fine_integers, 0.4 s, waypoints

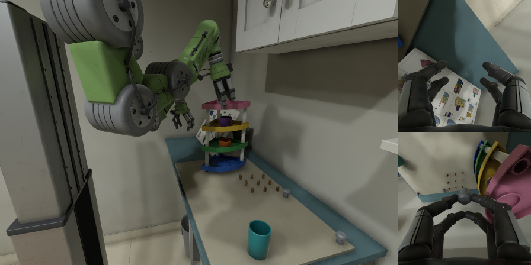R 463 144 368, 31 -4 -95, 12 99 0, 20, tips 18 -18 146, 18 18 146, -18 6 142, -18 -6 143. L 357 527 168, 16 14 -98, -66 75 0, 66, tips 18 41 147, 18 -41 147, -18 -41 147, -18 41 147. Base. Camera 147 -586 478, 25 92 -29, 96 -26 0
46306,14447,36784,1721,28185,-326,2016,1819,-1787,14614,1842,1829,14597,-1842,633,14236,-1842,-643,14270,35747,52727,16754,-10414,27538,1093,6618,1850,4129,14673,1842,-4089,14664,-1842,-4091,14673,-1842,4064,14669,0,0,0

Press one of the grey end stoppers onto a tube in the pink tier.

42982,22469,39718,98,28270,-82,518,1819,-620,14195,1842,157,13993,-1842,224,14010,-1842,-245,14111,35720,52761,16744,-10413,27540,1079,6617,1850,4111,14673,1842,-4094,14693,-1842,-4127,14675,-1842,4100,14671,11,-5,0
